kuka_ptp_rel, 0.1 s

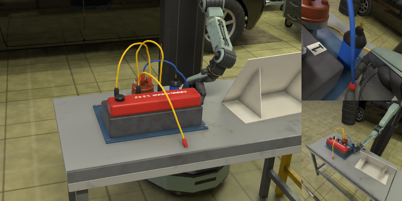R joints 17 31 40 -26 -93 157, 527 -253 11, 15 -20 -97, -96 -27 -9, 14, tips 22 33 128, 23 80 130, 7 53 89, -13 48 79. Torso joints 785. Base. Camera 1935 -1005 843, -83 33 -46, 36 93 2

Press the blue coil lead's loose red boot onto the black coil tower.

PTP_REL {A1 0.05, A2 0.28, A3 -0.49, A4 -0.01, A5 0.22, A6 0.06}
GRIP(14.2)
